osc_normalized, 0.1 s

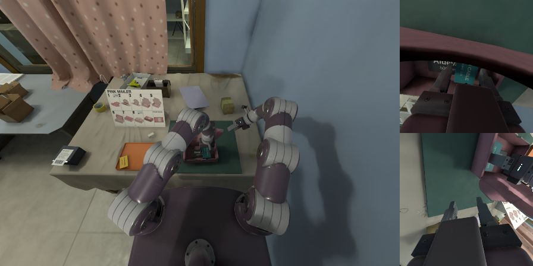R 561 -220 909, 11 54 -84, -43 78 44, 48. L 459 -45 801, 0 0 -100, 6 -100 0, 63. Base. Head 0 54. Camera 17 -2 1624, 58 0 -82, 0 -100 0

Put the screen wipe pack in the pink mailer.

[0.000, 0.000, 0.000, 0.000, 0.000, 0.000, -0.01, -0.013, 0.095, 0.094, 0.001, -0.001, 0.014, -0.43, 0.000, 0.000, 0.000, 0.000, 0.000]
